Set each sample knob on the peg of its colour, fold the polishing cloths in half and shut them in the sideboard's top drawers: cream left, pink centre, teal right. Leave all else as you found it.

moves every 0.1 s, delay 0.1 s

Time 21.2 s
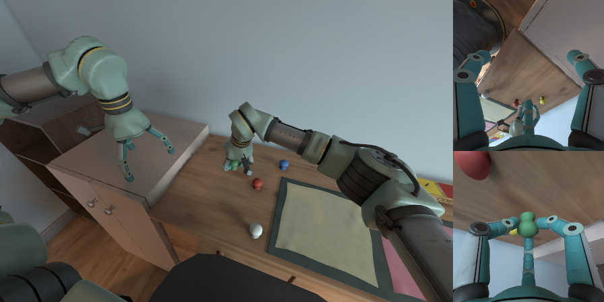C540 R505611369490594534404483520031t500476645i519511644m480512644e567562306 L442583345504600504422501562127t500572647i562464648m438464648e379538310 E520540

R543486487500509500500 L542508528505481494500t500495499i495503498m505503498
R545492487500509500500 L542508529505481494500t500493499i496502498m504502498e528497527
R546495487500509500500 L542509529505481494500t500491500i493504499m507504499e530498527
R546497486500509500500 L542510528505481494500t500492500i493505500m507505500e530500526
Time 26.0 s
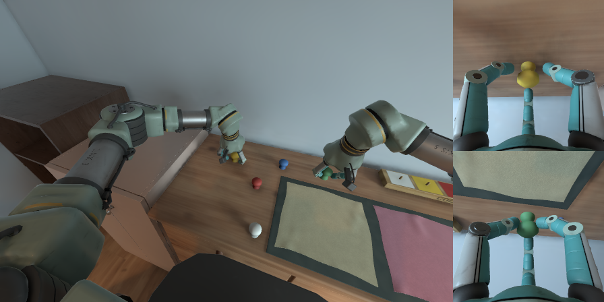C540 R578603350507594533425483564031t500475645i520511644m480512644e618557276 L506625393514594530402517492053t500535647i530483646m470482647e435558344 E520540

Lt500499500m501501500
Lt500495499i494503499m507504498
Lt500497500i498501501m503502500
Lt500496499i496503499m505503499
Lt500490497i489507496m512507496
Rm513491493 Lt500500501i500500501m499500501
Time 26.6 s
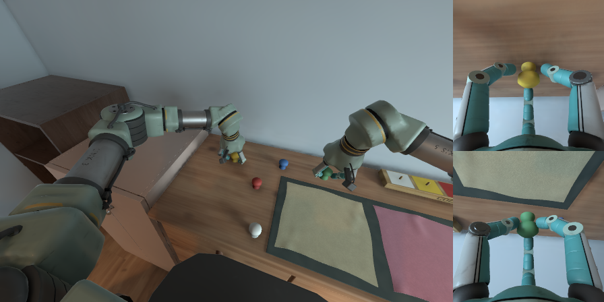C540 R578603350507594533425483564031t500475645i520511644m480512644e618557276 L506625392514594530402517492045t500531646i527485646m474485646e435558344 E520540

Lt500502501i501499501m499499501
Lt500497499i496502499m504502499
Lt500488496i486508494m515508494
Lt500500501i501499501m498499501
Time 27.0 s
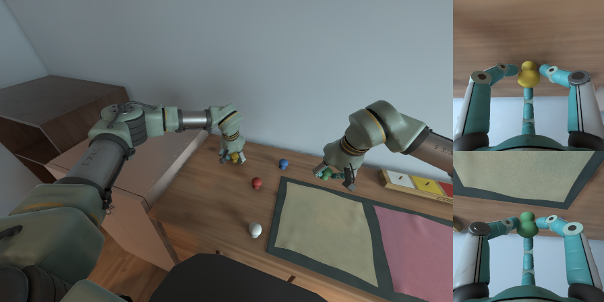C540 R578603350507594533425483564031t500475645i520511644m480511644e618557276 L506625392514594530402517492038t500528646i523487646m477487646e435558344 E520540

Lt500500501i498501500m501501500
Lt500493497i491505496m509505496
Lt500486494i482510491m518510491
Li484509492
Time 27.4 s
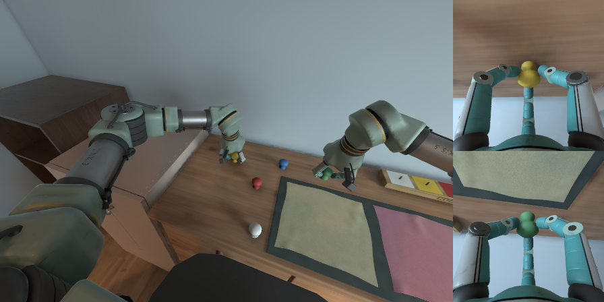C540 R578603350507594533425483564031t500475645i520511644m480511644e618557276 L506625392514594530402517492032t500525646i520488645m480489645e435558344 E520540

Lt500489496i486508494m513507494
Lt500494499i493505498m506504499
hold
Lm506504497
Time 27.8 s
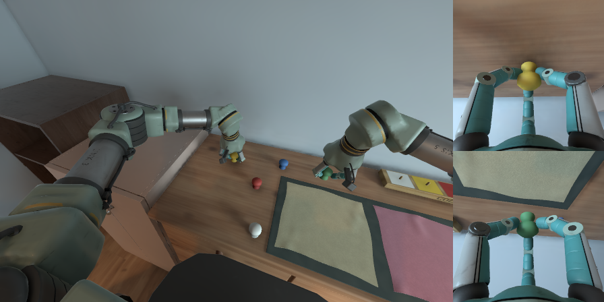C540 R578603350507594533425483564031t500475645i520511644m480511644e618557276 L506625392514594530402517492022t500521644i516490644m485491643e435558344 E520540

Li492506496
hold
hold
hold
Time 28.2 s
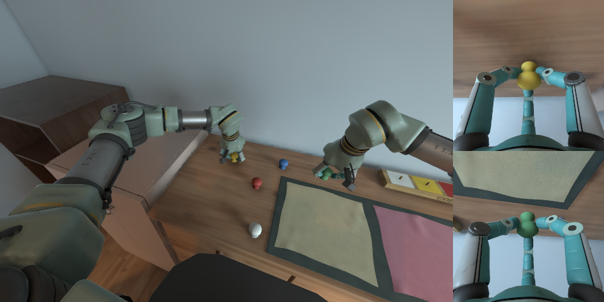C540 R578603350507594533425483564031t500475645i520511644m480511644e618557276 L506625392514594530402517492022t500521645i516490644m485491644e435558344 E520540

L499495499
L499491499
L499482498
L499473496
L500464493
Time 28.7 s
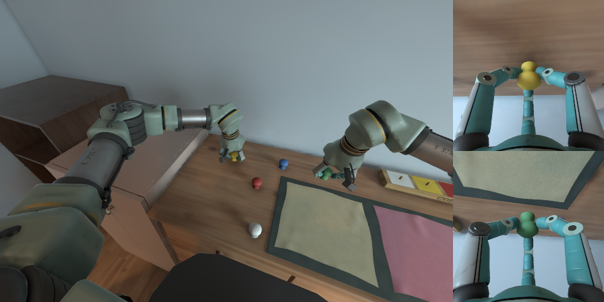C540 R578603350507594533425483564031t500475645i520511644m480511644e618557276 L506624392514594530402517492022t500521645i516490644m485491644e435557344 E520540

L503460489i493507496m506504497
L508462482500502500500
L513467476500505500500
L516474472500506500500
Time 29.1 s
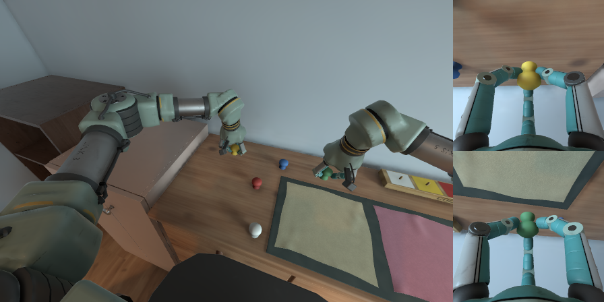C540 R578603350507594533425483564031t500475645i520511644m480511644e618557276 L507612390515594530402518492022t500522645i517491644m485491644e434550344 E520540

L516479473500506500500
L513485478
L509490484500503500500
L505494490t500493497m505505498
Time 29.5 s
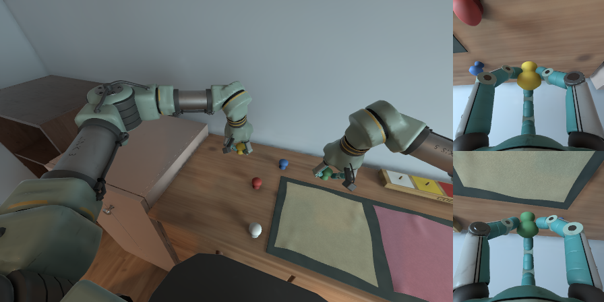C540 R578603350507594533425483564031t500475645i520511644m480511644e618557276 L512605382516594530402518498022t500522645i517491644m485491644e435546344 E520540

hold
hold
hold
hold
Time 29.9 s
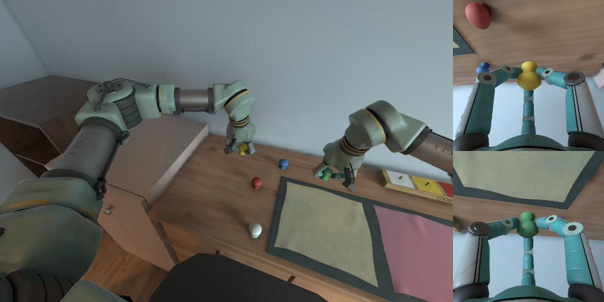C540 R578603350507594533425483564031t500475645i520511644m480511644e618557276 L513604380517594529402518500022t500522645i517491644m485492644e436545344 E520540

B500497500
B500491500
B500483500
R503499498 B500476500
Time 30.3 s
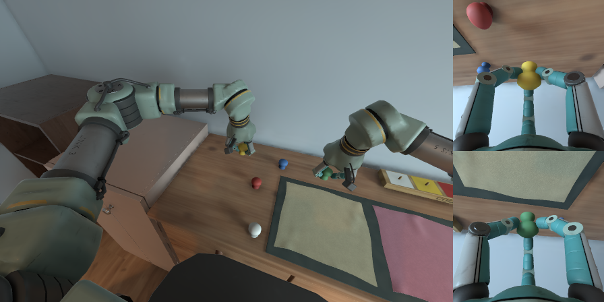C540 R578603350508594533425483564031t500475645i520511644m480511644e620557276 L514604379517594529402518500022t500522645i517491644m485492644e437545343 E520540

B501469500
B501463500
B501458500
Li493508496m505505497 B500453500
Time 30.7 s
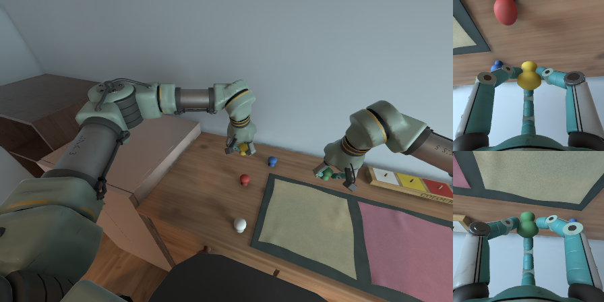C540 R578603350508594533425483564031t500475645i520511644m480511644e619557276 L514604379517594529402518500022t500522645i517491644m485492644e437545344 E520540

B500447500
B501442500
B501439500
B501435500
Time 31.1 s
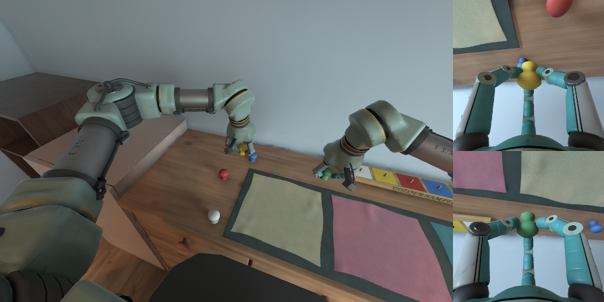C540 R578603350508594533425483564031t500475645i520511644m480511644e619557276 L514604379517594529402518500022t500522645i517491644m485492644e437545344 E520540

B501432500
B501430500
B501429500
B501429500
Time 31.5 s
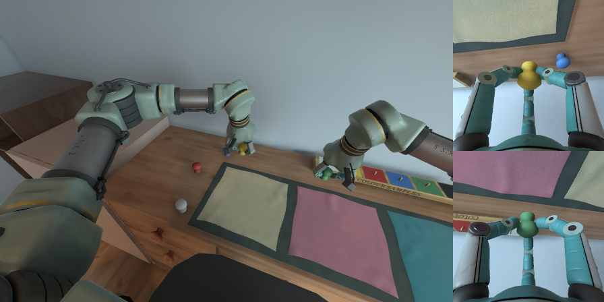C540 R578603350508594533425483564031t500475645i520511644m480511644e618557276 L514604379517594529402518500022t500522645i517491644m485492644e436545343 E520540

B501429500
B501429499
B501430500
B501433500
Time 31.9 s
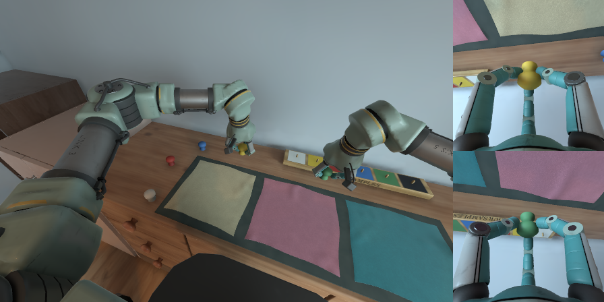C540 R578603350507594533425483564031t500475645i520511644m480511644e618557276 L513604379517594529402518500022t500522645i517491644m485492644e436545344 E520540

R499498499 B501436500
B500439500
B500443500
B501447500
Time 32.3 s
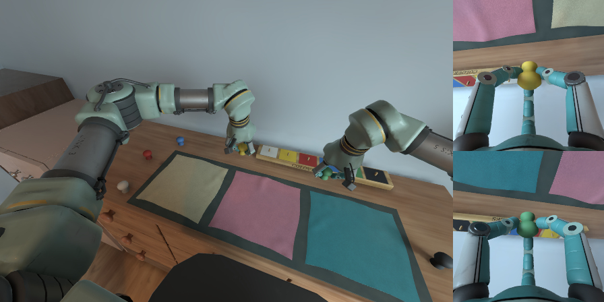C540 R577603350507594533425483564031t500475645i520511644m480511644e618557276 L513604380517594529402517500022t500522645i517491644m485492644e435545344 E520540

B501452500
B500458500
B500464500
B501470500
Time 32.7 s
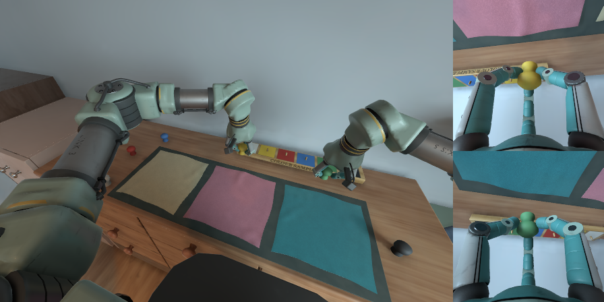C540 R577603350507594533425483564031t500475645i520511644m480511644e617557277 L513604380517594529402517500022t500522645i517491644m485492644e435545344 E520540

Li493508495m504504497 B501477500
B500484500
B500491500
hold
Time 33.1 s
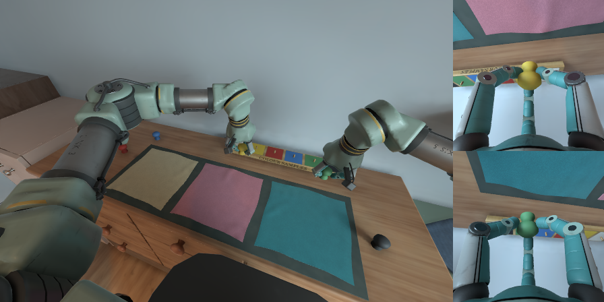C540 R577603350507594533425483564031t500475645i520511644m480511644e617557277 L513604380517594529402517500022t500522645i517492644m485492644e434545344 E520540

hold
hold
Lt501492496m503504498
hold
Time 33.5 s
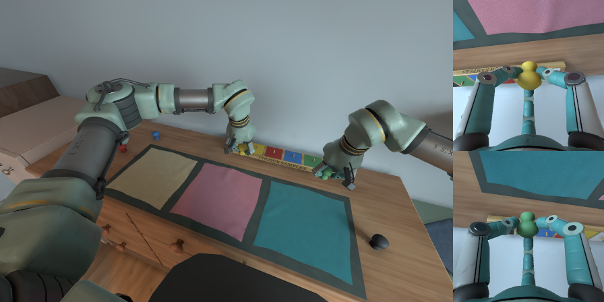C540 R578603350508594533425483564031t500475645i520511644m480511644e619557276 L513604379517594529402518500022t500522645i517492644m485492644e436545344 E520540

hold
hold
hold
hold
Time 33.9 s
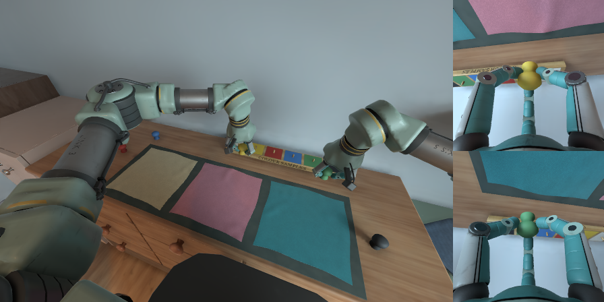C540 R578603350507594533425483564031t500475645i520511644m480511644e618557276 L513604380517594529402518500022t500522644i517492644m485492644e435545344 E520540

E494500
E474501
E446503
E426505
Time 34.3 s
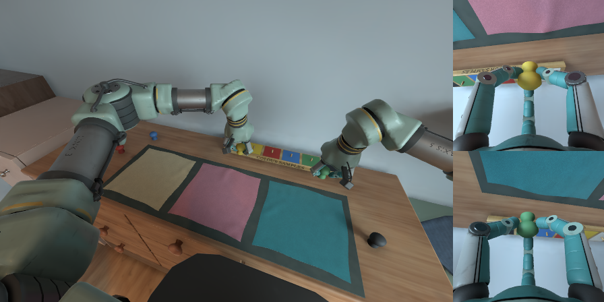C540 R574603352507594534423483562031t500475645i520511644m480511644e617557280 L509604380516594530402518497022t500522644i517492644m485492644e433545342 E519540

E427505
E449503
hold
hold
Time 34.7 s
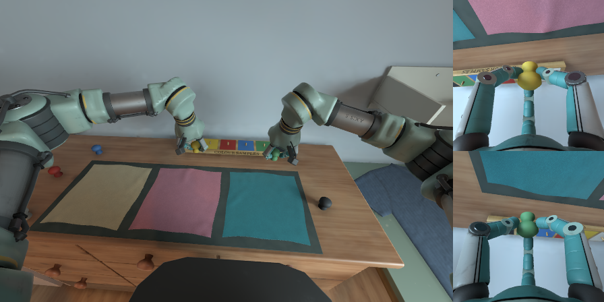C541 R537603369497594534409483538031t500475645i520511644m480511644e598557312 L467603377507594533406518469022t500522644i517492644m485492644e404545319 E502541

hold
hold
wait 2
R500499502 L501499502
R499499507 L502500506
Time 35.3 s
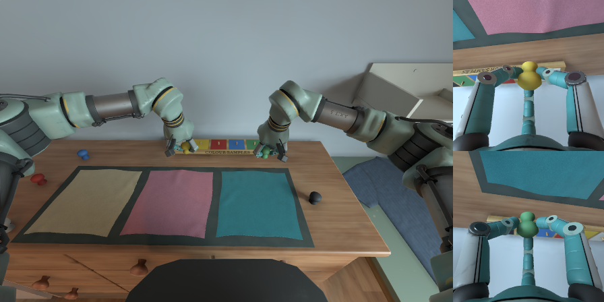C541 R532603371495594534408483535031t500475645i520511644m480511644e596557315 L462603376506594533408518466022t500522644i517492644m485492644e401545316 E500541

R498500516501500500500 L505502514501500500500
R496502524502500500500 L507504521501500499500
R495503533503500500500 L509505529502500499500
R494503538 L510506535502500499500t501491497m502504499
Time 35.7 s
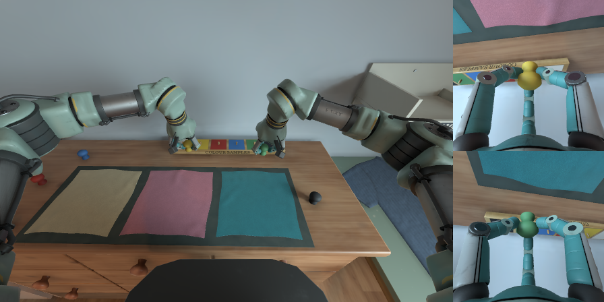C541 R531604376495594535408483534031t500475645i520511644m480511644e593557317 L463605381506594534408518466022t500522644i517492644m485492644e404546317 E500541

R494503541503500501500 L511506537503500499500
R494503542503500501500 L512507538
R495506542503500501500 L511509537502500499500i492509495m504504498
R495508541503500500500 L509511537502500499500t501490496i491510494m506505497
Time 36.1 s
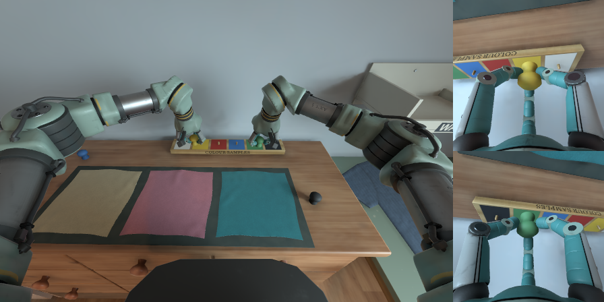C541 R529605390495593537408481534031t500475645i520511644m480511644e586559320 L467607393507593535408520466022t500522645i516491644m484493644e412549321 E500541

R498512537 L507514533t501488495i489511493m508506495
R499514531 L505515528t501487495i488512492m510507495
R501512522 L503512520m509507495
R501509514 L501508513t501487494
